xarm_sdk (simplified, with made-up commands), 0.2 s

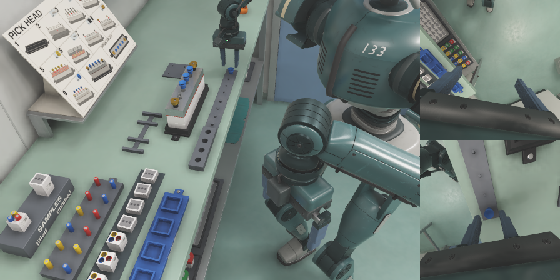R 117 -511 42, 0 0 -100, 71 -71 0, 37. L 466 229 265, 0 0 -100, 0 100 0, 110. Base. Camera 745 491 822, -33 -63 -70, -86 51 -6
right.set_servo_cartesian([116.5, -510.7, 41.7, 180.0, 0.0, 44.9])
right.set_gripper_position(288)
left.set_servo_cartesian([465.6, 229.4, 264.6, -180.0, 0.0, -179.9])
left.set_gripper_position(850)
base.move(0.0, 0.0, 0.0)

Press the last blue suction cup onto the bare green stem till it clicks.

right.set_servo_cartesian([115.2, -510.1, 30.2, 180.0, 0.1, 44.9])
left.set_servo_cartesian([465.5, 229.4, 264.6, -180.0, 0.0, -179.9])
base.move(-0.1, -0.1, 0.0)
